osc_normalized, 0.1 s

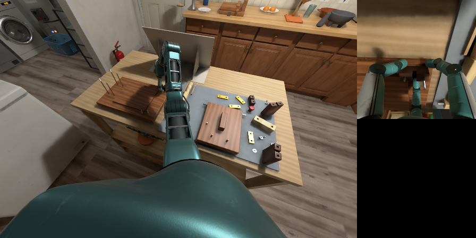R 599 299 46, -6 1 -100, -49 -87 2, 47, tips 0 -32 153, 28 16 152, -28 16 152. Base. Head 20 56. Camera 96 24 537, 52 19 -83, 34 -94 0

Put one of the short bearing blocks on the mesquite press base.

[0.003, 0.000, 0.041, 0.000, 0.000, 0.000, 0.31, 0.000, 0.000, 0.000, -0.008, -0.003, 0.000, 0.000, 0.000, 0.000, 0.000, 0.000, 0.000, 0.000, 0.000]
